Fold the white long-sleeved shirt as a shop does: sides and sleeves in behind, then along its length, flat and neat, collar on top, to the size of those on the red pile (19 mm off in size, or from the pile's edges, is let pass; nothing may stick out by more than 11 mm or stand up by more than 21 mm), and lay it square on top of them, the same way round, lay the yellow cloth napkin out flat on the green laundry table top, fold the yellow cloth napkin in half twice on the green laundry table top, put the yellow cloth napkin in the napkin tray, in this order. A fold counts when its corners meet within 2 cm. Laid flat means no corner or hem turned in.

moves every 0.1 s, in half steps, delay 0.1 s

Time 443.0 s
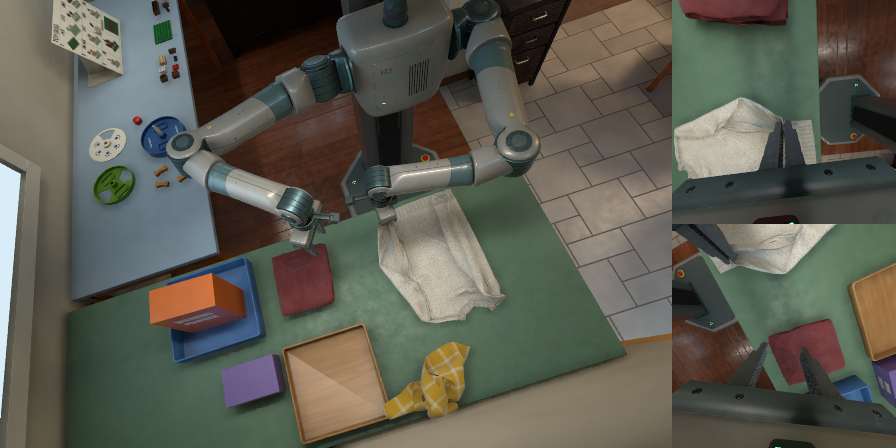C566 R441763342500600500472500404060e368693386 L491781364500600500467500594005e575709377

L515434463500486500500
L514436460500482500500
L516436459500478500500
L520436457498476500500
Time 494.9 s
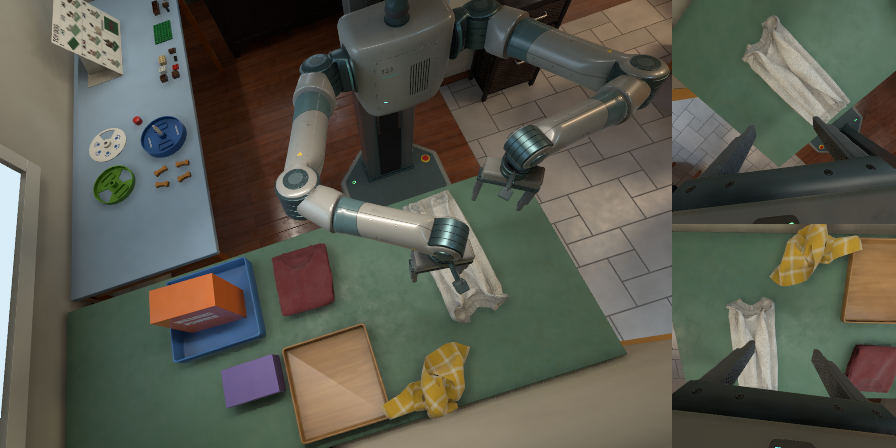C566 R523744310500600500402500482106e446684347 L570745358500600501405500530105e638691406

R489480530502460502506 L542480442498470500506
R491484528500460500500 L540486439498472498500e486490491
R491488528500464500503e490496502 L538490437498474498500
R491492522500470500500 L530494449498478498500
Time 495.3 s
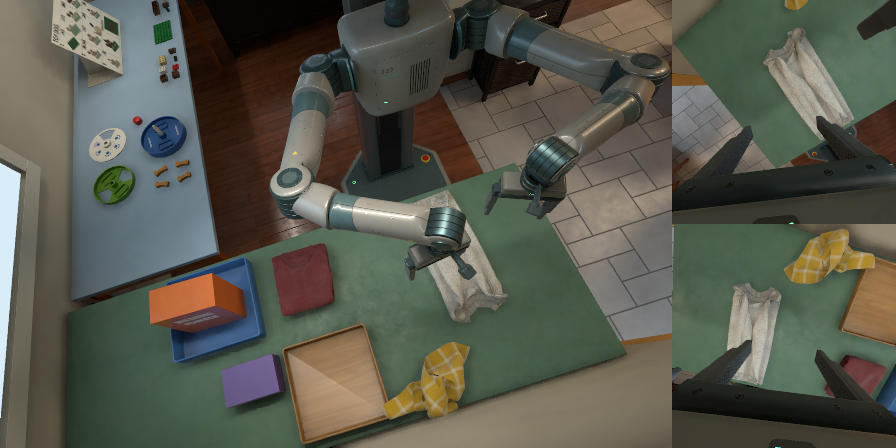C566 R522741315500600500409500458118e443683347 L578741347500600501401500513118e637690405

R493492516500480500500 L519496465498484500500
R498496510500488500500 L511500482
L504500494498496500505
hold
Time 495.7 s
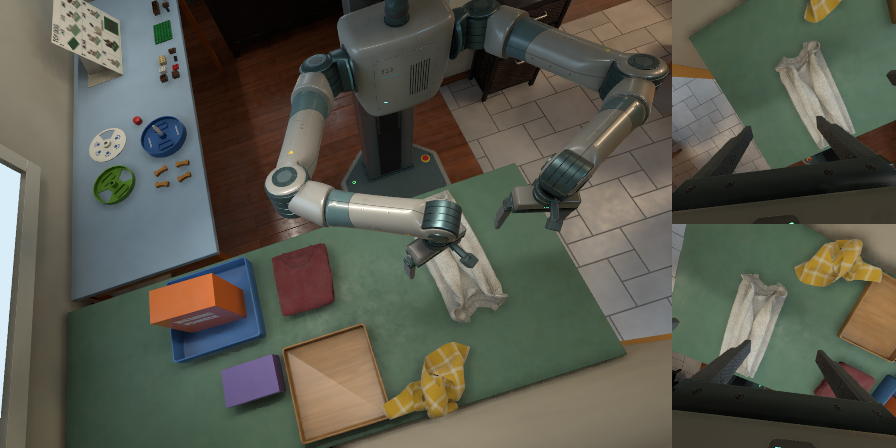C566 R521740318500600500416500445121e441683347 L582741340500600500400500502118e636689404

hold
L500498502500500500497
hold
hold
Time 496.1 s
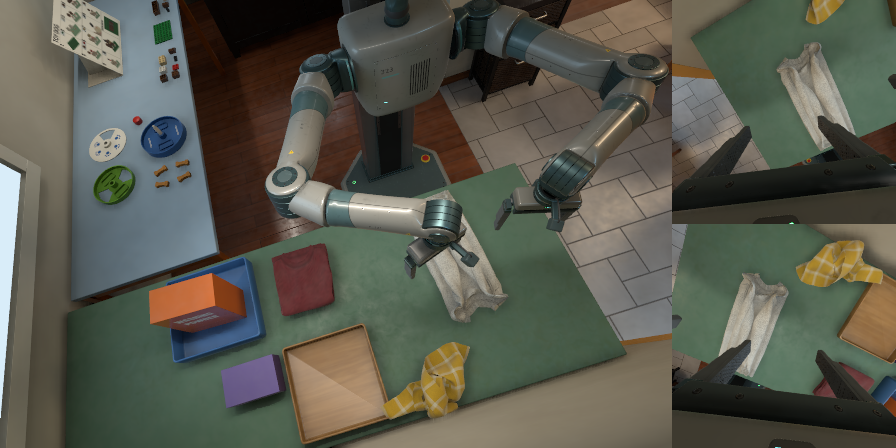C566 R521740318500600500417500444121e441683347 L582741339500600500400500502122e636689404

L498498502
hold
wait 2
R498502512500496500497 L502498506500504500500
R497510526500490500490 L508500510500508500500
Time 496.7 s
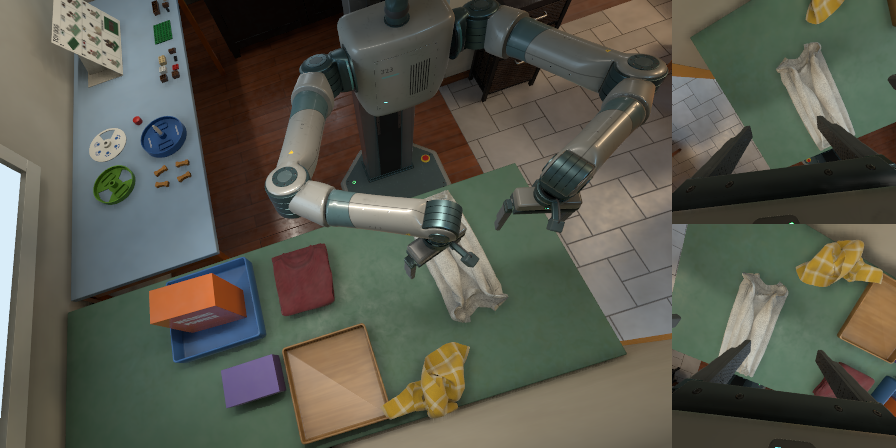C566 R521740318500600500417500444121e442683347 L582741339500600500400500502120e636689404

R496524548500480500492 L517500519500512500500
R496534566500472500494 L523502525500518500500
R493542582500466500500 L527502529500522500500
R493544590502462500486 L529504531500524498500
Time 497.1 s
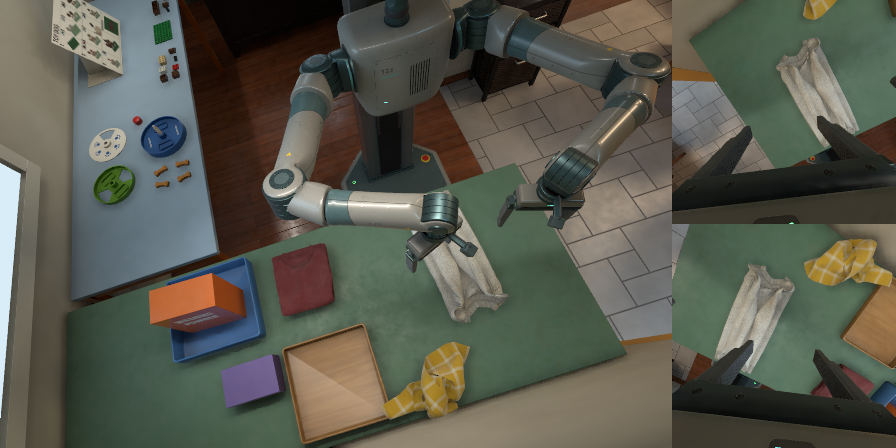C566 R520743324500600500423500436111e439685347 L584741341500600500400500508120e638689406

R489546590502462500500e478524499 L529506531500524498500
R489546588502460500493 L527508531500524500500
R489546582502460500500 L525508531500524500500
R491546580502460500493 L523506531500524500500
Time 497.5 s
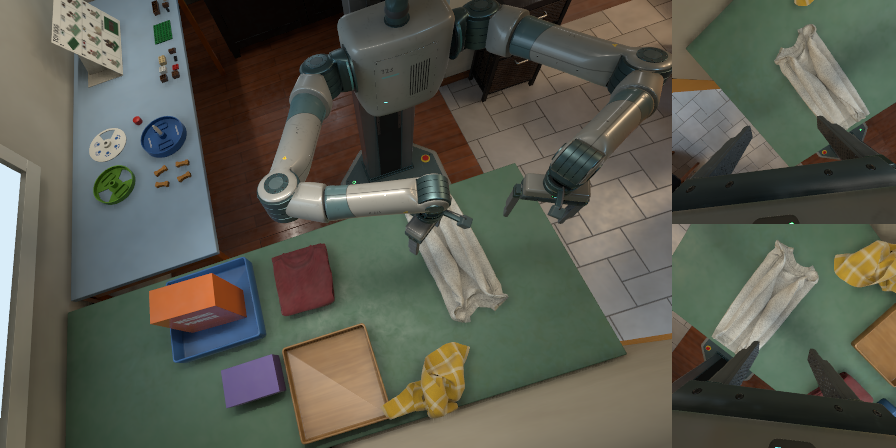C566 R519752339500600499439499420090e435688347 L589743346501600500403501523120e643691411

R495548576502462500500 L521506531500524500500
R497548574502462500494 L519504533500526500500
R499548572502462500500 L517504533502528500500
R499548568500464500493 L515504533502530500500
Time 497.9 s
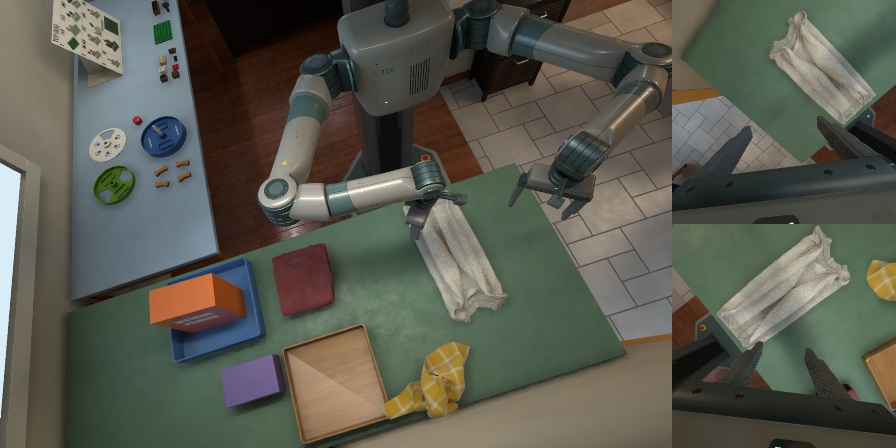C566 R518760352500600500460500408077e434694346 L593744352501600500407501537120e648693415

R499548568500466500500 L513504531500532500500
R500548566500470500493e514526495 L511504528500536500500
R498548564502470500500 L511504530500538500500e515504519
R498548560502472500493 L509506530500538500500
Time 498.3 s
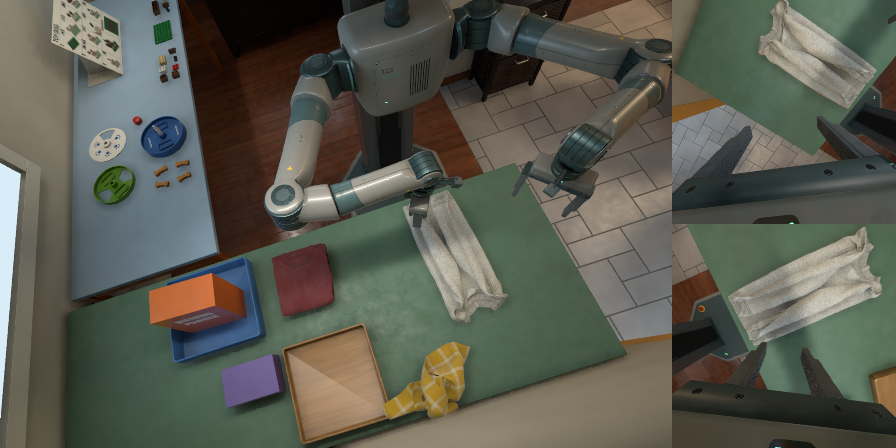C566 R518769364500600500480500402063e436699345 L596745357500600500416501554120e651695419

R496552558502472500500 L511506530500538500500
R498554558500472498493 L509508530500540500500
R498554558500470498500 L509506530500540500500
R498550556500470500493 L507506532500540498500
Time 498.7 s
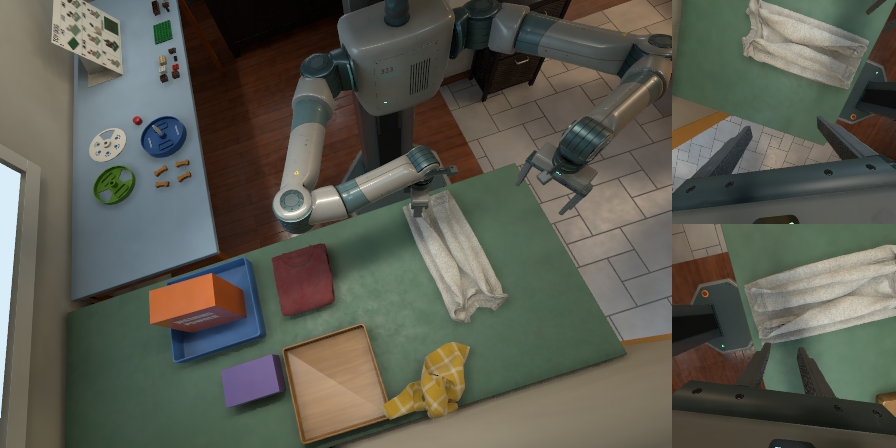C566 R518778374500600500497500400049e439704345 L598747362500600499431501573120e655696423

R498550554500472500500 L507504532502538498500
R498550550500472500494 L505504532502538500500
R498548548500472500500 L505506530502538500500
R498544542500474500500 L501506528500536500500
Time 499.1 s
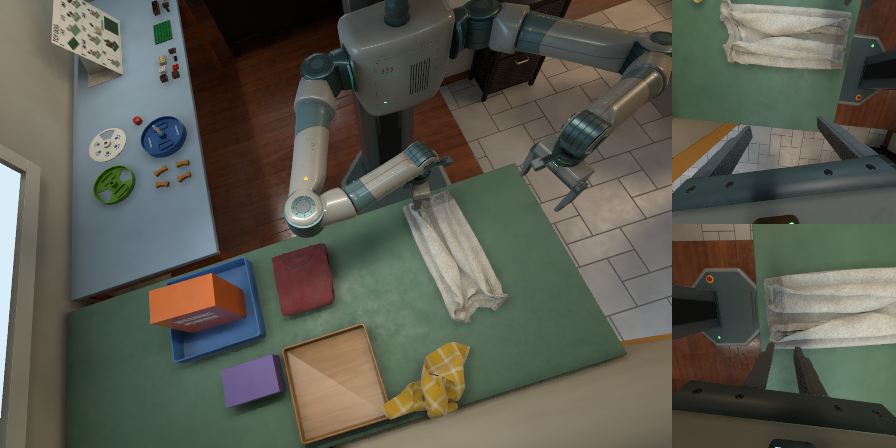C566 R518787383500600500515500401036e444711344 L600748367501600500451501587120e657697427

R499534534500478500500 L499506522500528500500
R499524524500486498500 L499504518500520500500
R499512514500492498500
R498504506500496500503
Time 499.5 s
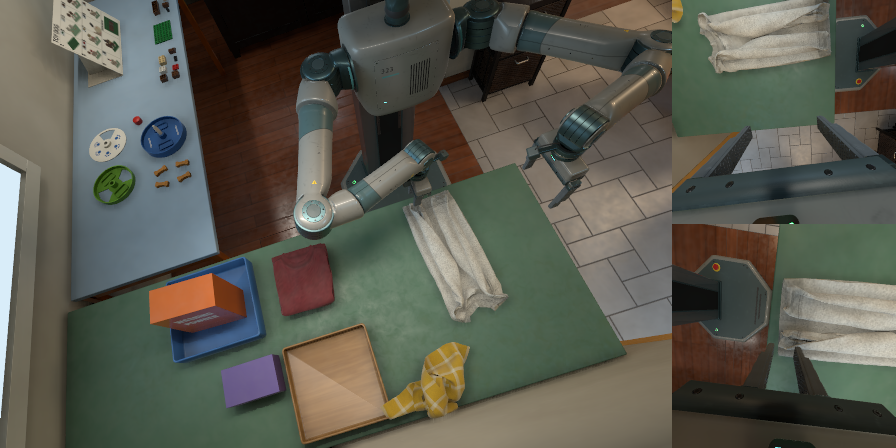C566 R518794389500600500528500404036e448716344 L600749371501600500467501595120e659699429

hold
R498498500500500500500
R498498500500500500495
hold
